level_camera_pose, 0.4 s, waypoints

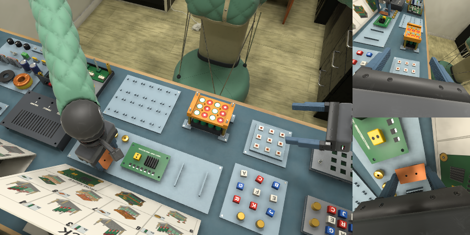R -212 682 281, 0 100 0, -43 0 -90, 66. L 293 562 319, -85 41 34, 38 0 93, 96. Base. Camera 698, -1 86 52, 100 1 0
R447670320500600500457500410066 L573640330415541534538500593096 B500500500

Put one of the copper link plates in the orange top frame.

R447668320500600500457500410056
